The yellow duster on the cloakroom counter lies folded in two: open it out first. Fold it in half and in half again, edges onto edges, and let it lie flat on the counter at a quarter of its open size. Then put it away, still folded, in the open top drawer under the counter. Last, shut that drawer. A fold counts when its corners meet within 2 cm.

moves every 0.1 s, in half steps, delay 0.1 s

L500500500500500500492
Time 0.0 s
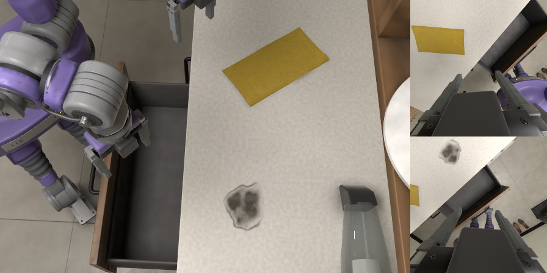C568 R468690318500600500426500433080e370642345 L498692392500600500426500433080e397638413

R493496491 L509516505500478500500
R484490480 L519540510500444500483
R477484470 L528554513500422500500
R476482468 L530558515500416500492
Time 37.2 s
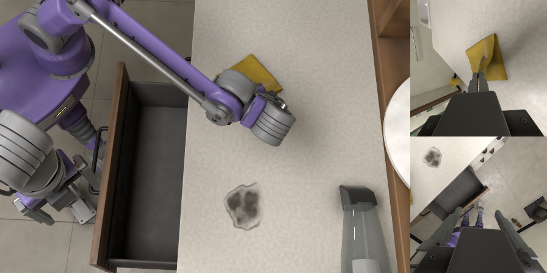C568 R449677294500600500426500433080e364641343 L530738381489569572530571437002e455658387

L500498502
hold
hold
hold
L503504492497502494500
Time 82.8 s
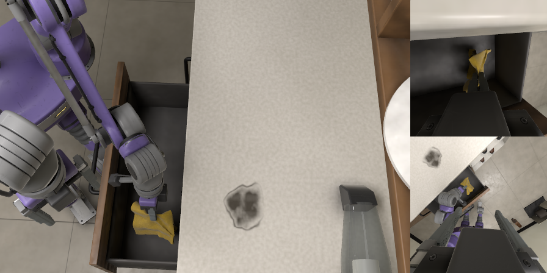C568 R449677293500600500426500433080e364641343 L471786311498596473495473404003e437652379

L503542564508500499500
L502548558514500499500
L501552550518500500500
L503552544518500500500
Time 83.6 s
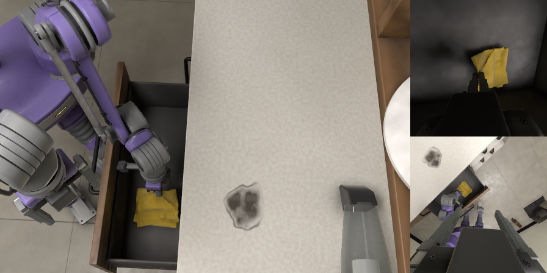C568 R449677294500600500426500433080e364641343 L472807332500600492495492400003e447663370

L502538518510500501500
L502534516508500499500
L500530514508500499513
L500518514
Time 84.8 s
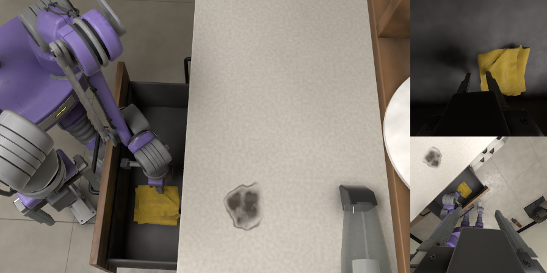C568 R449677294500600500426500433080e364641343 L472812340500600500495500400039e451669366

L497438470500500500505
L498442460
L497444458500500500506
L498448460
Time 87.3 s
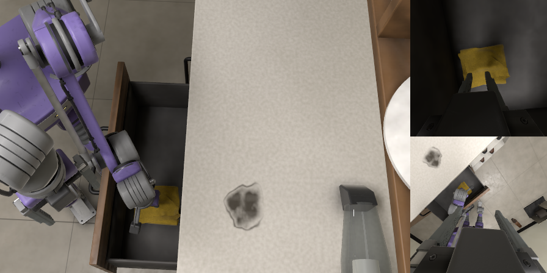C568 R449677294500600500426500433080e364641343 L465806323501600509600500495030e442666363

hold
hold
L502520502
L502538504
L502542504
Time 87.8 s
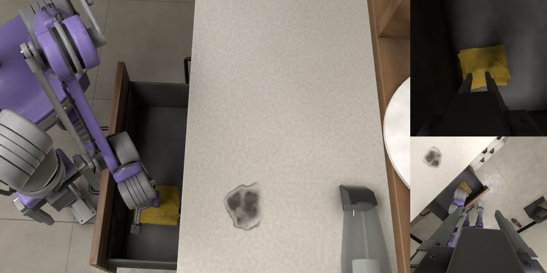C568 R449677294500600500426500433080e364641343 L465809323500600510600500495030e442667362

L500534502
L500526502
L500518504
L501510512
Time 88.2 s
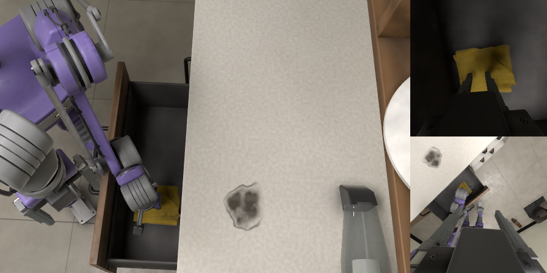C568 R449677294500600500426500433080e364641343 L465816324500600510600500495030e445673358

L500506522
L502500502
hold
L504500500
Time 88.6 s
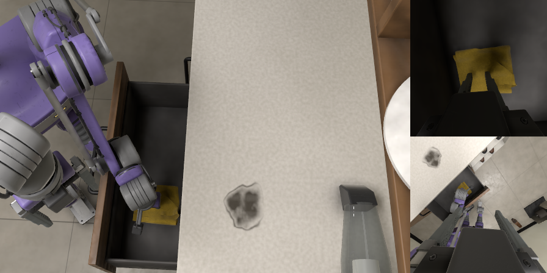C568 R449677293500600500426500433080e364641343 L465816324501600510600500495030e445674357

hold
R504498504 L504500500
L502500502500500500500
hold
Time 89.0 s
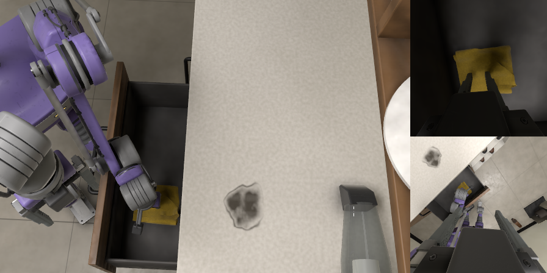C568 R449677294500600500426500433080e364641343 L465816324500600510600500495030e445674358

hold
L500500500
L500492500
L500486500
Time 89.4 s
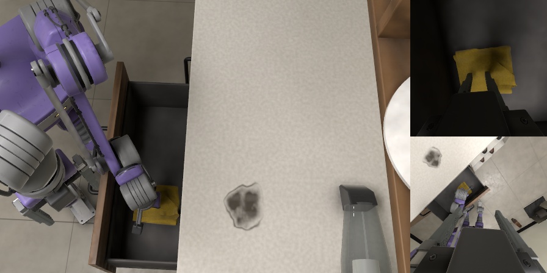C568 R449677294500600500426500433080e364641343 L465816324500600510600500495030e445674358

L500484500
L500490500
hold
hold
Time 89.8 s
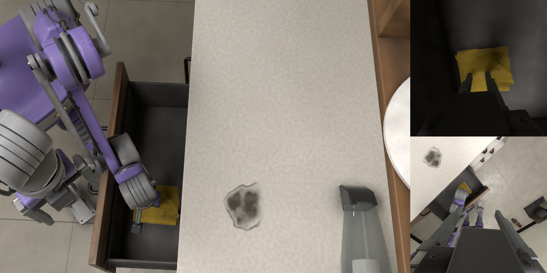C568 R449677294500600500426500433080e364641343 L465813324501600510600500495030e444671359

hold
L502498500500500500509
L515488504502500500500
L529480507504498500520
L537490510506498499500
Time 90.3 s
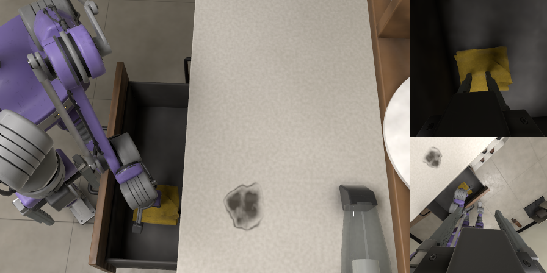C568 R449677294500600500426500433080e364641343 L466812325501599510600500495039e444670360

L538506512508500499500
L525520507
L508528503502500500500
L500528502
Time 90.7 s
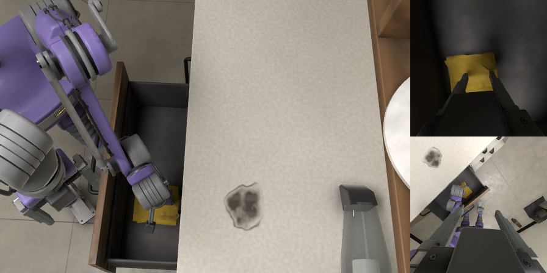C568 R449677294500600500426500433080e364641343 L473812327501599515600500495050e447672360

L500520502
L501512510
L500504522
L501500528
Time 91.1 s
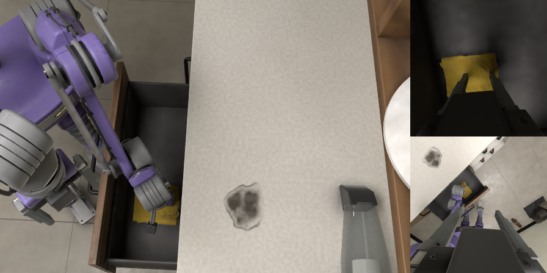C568 R449677294500600500426500433080e364641343 L474816328501599515600500495050e449675358

L501502528
L501502526
L501502524
L502502516
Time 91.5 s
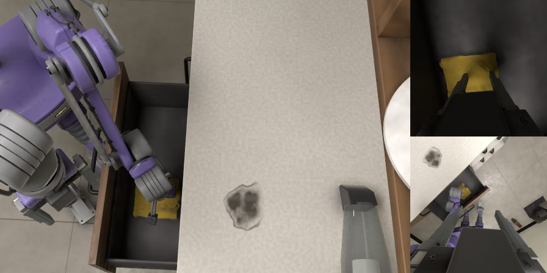C568 R449677294500600500426500433080e364641343 L474816333501599515600500495050e450674360

hold
L500502502
hold
L500502502
L501502514
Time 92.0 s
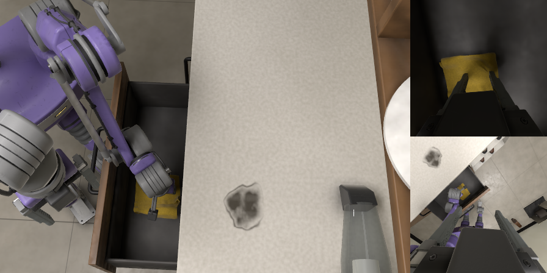C568 R449677294500600500426500433080e364641343 L474816335501599515600500495050e450674361

L501502526
L501502532
L501502532
L501502532
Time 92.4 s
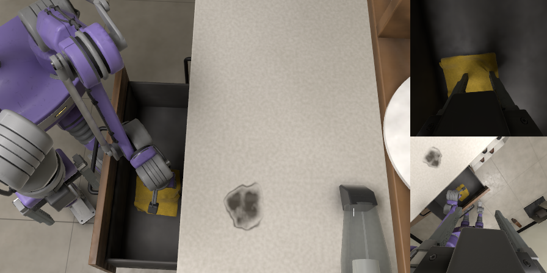C568 R449677294500600500426500433080e364641343 L474816341501599515600500495050e451673362

L501502532
L502502534
L501496532
L500474518
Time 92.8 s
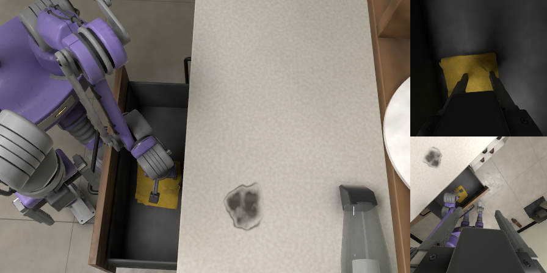C568 R449677294500600500426500433080e364641343 L474816347501599514600500495050e453673364

L498450502500500500494
L497440486494500501495
L493442473490500501490
L493446469488500501500
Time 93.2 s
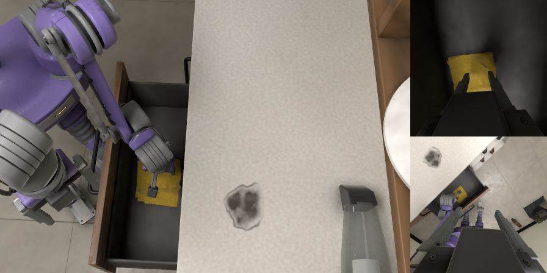C568 R449677294500600500426500433080e364641343 L474806347501599512600500495044e449664370

L495452470488500501500
L496470480
L497486488496500498500
hold
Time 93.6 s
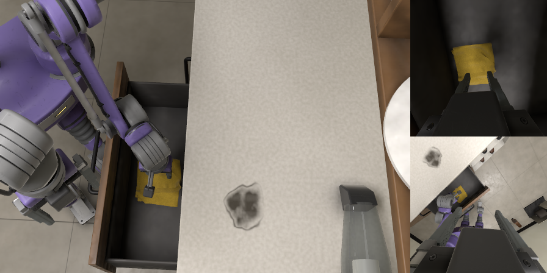C568 R449677294500600500426500433080e364641343 L473797342500600506600500495040e443656376

hold
hold
L526518497503500492500
L549534493504500483500
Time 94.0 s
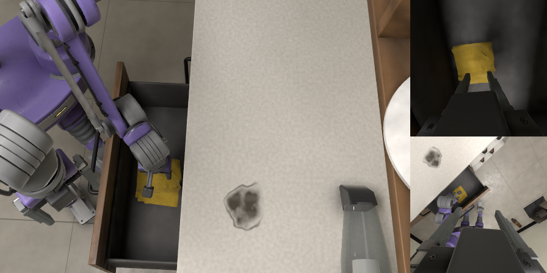C568 R449677294500600500426500433080e364641343 L473797341501600505600499495040e443656376

L555540490504500479500
L548536493502500480500
L530524495500500486500
L514510499
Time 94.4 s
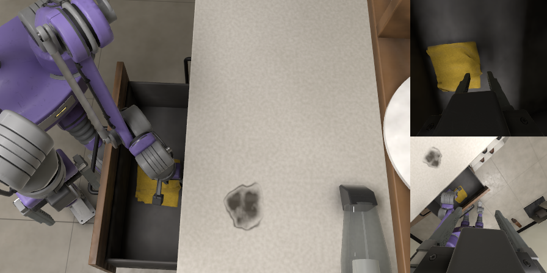C568 R449677294500600500426500433080e364641343 L484806339515599507599485495040e448663370

L506502499500500498500
L502500500500500498500
hold
hold
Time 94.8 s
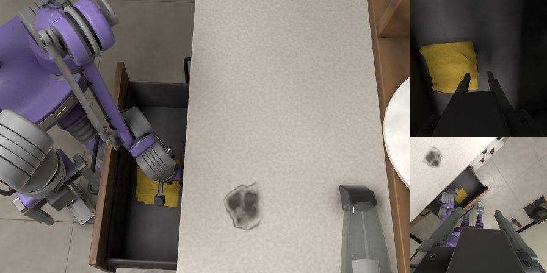C568 R449677294500600500426500433080e364641343 L485806339517598507598483495040e448664369

L502522500500500498488
L506542497500500496500
L506544497
L502532500500500500491
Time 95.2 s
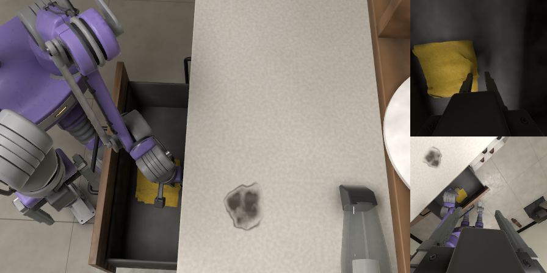C568 R449677294500600500426500433080e364641343 L486812339519598507598481495028e450668366

L498518500
L496506500500500500491
L494502501
L494502501500500500495
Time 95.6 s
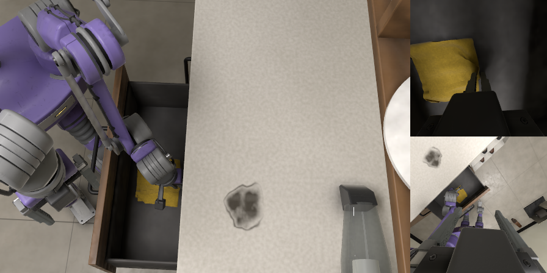C568 R449677294500600500426500433080e364641343 L486815339519598507598481495009e452672364

L492502501500500500495
L492500501
L494500501
L496498498
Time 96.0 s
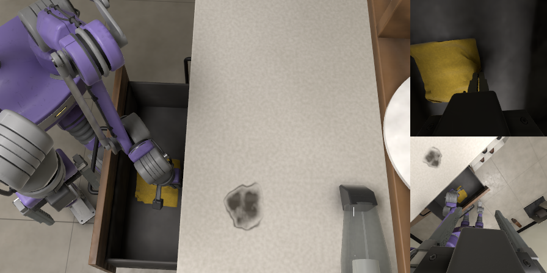C568 R449677294500600500426500433080e364641343 L484815339519598507598481495002e452672363

L498484496500500504500
L500468496501500508500
L500476500
L500492500
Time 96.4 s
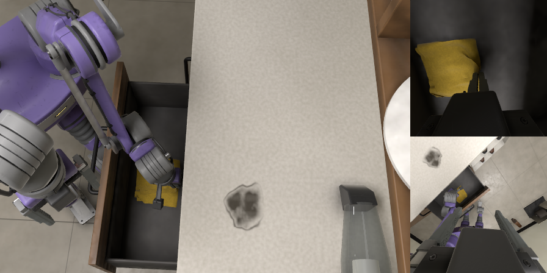C568 R449677294500600500426500433080e364641343 L484811339516598508599485495002e450669365

hold
hold
L501484492
L502468484
L501468476
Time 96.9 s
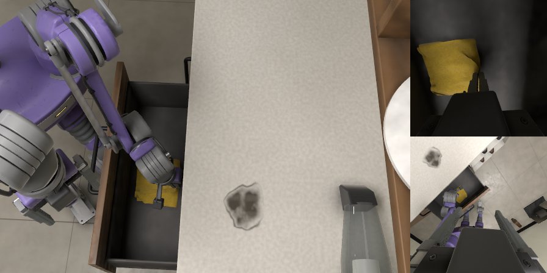C568 R449677294500600500426500433080e364641343 L484810338516599507599485495002e449667366

L499476470
L498486466
L498498464
L497516470
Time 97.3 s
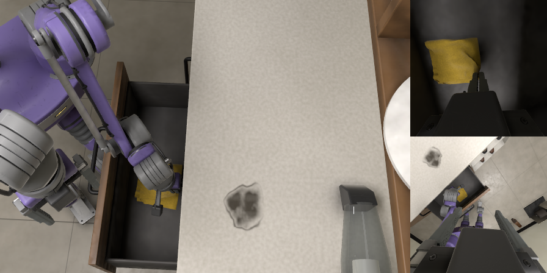C568 R449677294500600500426500433080e364641343 L484804332516598508599485495002e446664368

L496530478498498502500
L495536487
L495536490500500502500
L497532492
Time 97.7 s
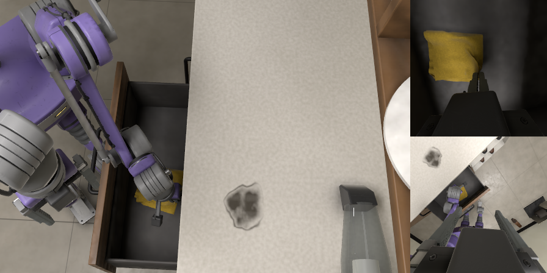C568 R449677294500600500426500433080e364641343 L483809327515599507599486496002e448669363

L497528494
L498516496
L500506498
hold
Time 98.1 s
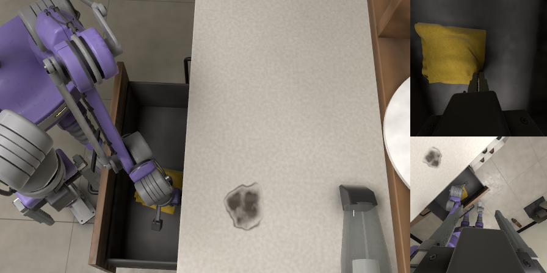C568 R449677294500600500426500433080e364641343 L482815325514599507599486496002e449674360

hold
L500482502
L500466502
L500460502
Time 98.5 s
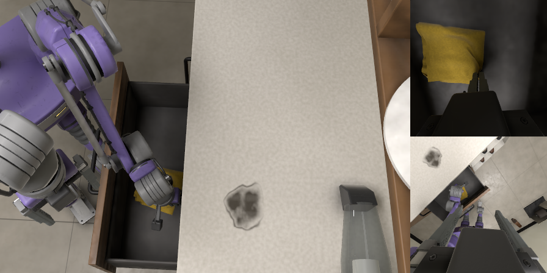C568 R449677294500600500426500433080e364641343 L482813326514599507599486496002e449673361

L500460498
L499462490500502502500
L496468482
L493486477500500502500
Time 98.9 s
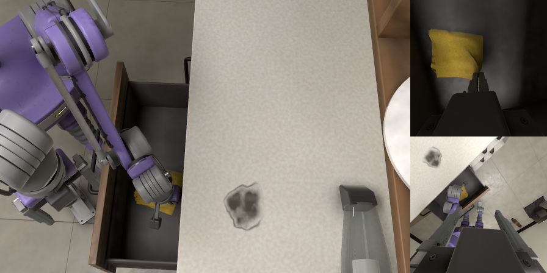C568 R449677294500600500426500433080e364641343 L482804324513599507599487495002e446666365

L491506475500500504500
L490522479500500504500
L490532483500500504500
L493536489
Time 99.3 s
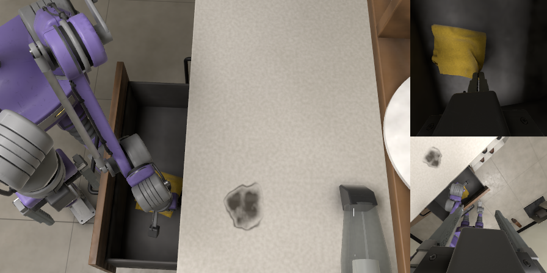C568 R449677294500600500426500433080e364641343 L480806320511599508599489495002e445667363

L493536493498500502500
L495532494498500502500
L496528496500500502500
L498516498
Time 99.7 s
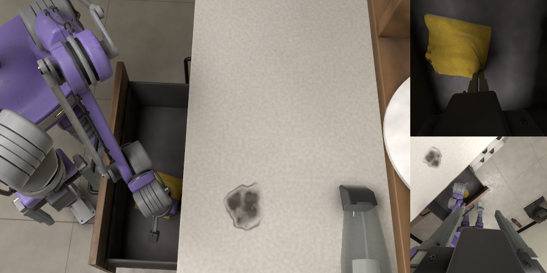C568 R449677294500600500426500433080e364641343 L479814318509599507599491495002e447673359

hold
L500502500
L500502500
L500502500500500500509
L504502500
L506500499500500500519
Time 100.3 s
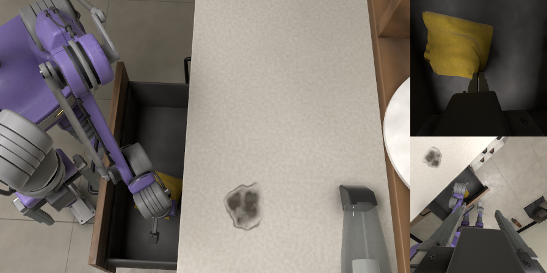C568 R449677294500600500426500433080e364641343 L479815318509599507599491495003e448675358

L508500499
L506492501
L499470506
L491450513500500502500
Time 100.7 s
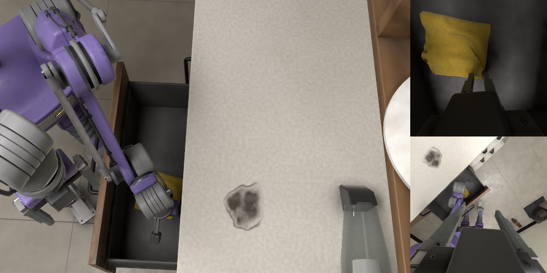C568 R449677294500600500426500433080e364641343 L480814318509599508600491495022e448675358

L479454528499500508500
L470466541499500512496
L465474550500500516500
L463478552500500518496
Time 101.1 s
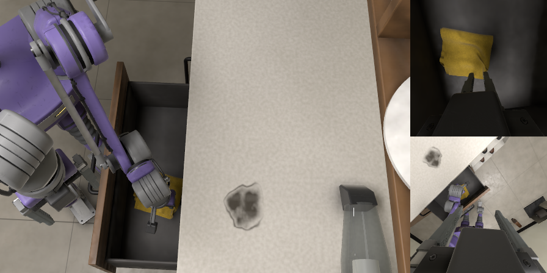C568 R449677294500600500426500433080e364641343 L476805323504600507600496495017e445666365

L465480550500500516500
L469480546500500514500
L479486528499500510500
L491494513501500506500
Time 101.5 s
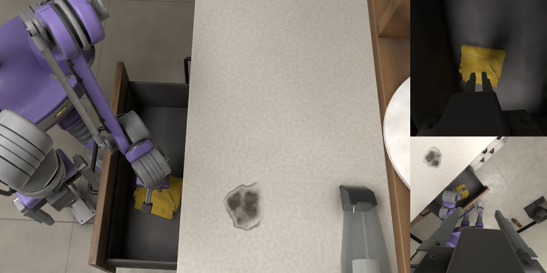C568 R449677294500600500426500433080e364641343 L469801334492600506600508495013e444660371

L498500504
hold
hold
hold
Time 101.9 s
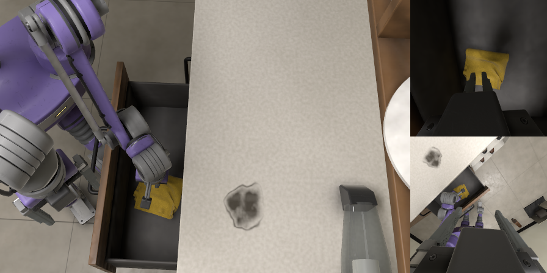C568 R449677294500600500426500433080e364641343 L467800336490599507599510495013e444660372

L501528506508500499500
L501556510514500499500
L501564508512500499500
L500556504508500501500
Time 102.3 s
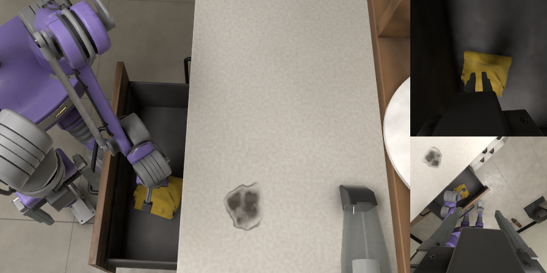C568 R449677294500600500426500433080e364641343 L467808337491599513599510496013e447665367

L500542504
L502530502
L509516507500500496500
L516506514499500492500
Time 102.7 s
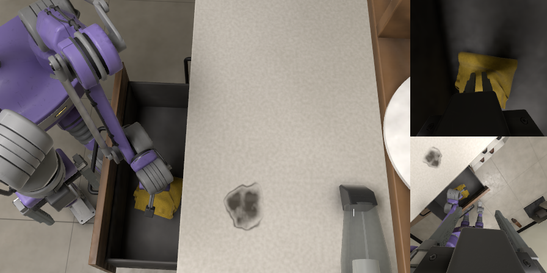C568 R449677294500600500426500433080e364641343 L468816338490598515599510496013e451673362

L518502518499500490500
L520502518501500492500
L520502518501500492500
L520502518499500490500
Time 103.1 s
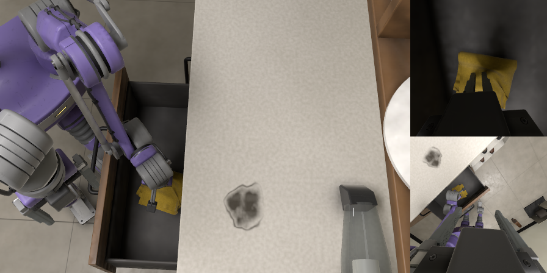C568 R449677294500600500426500433080e364641343 L472816341496599515600504496013e452673362

L520500520499500490500
L520500518501500492500
L522500518501500492500
L520500518499500492500
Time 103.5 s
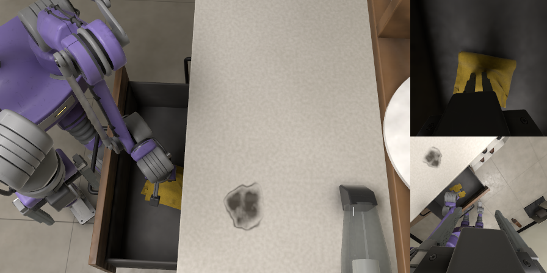C568 R449677294500600500426500433080e364641343 L476816345503599515600498496013e453673363

L520500518499500490500
L520496516501500492500
L507474509500500496500
L496452500498502500500
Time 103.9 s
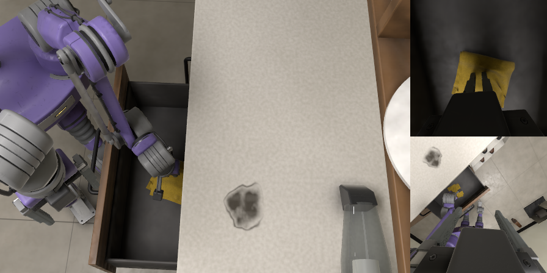C568 R449677294500600500426500433080e364641343 L480815349508599515600492496013e454672365

L481442490497502506500
L472446483493500513500
L468450479492500515500
L470456479492500515500
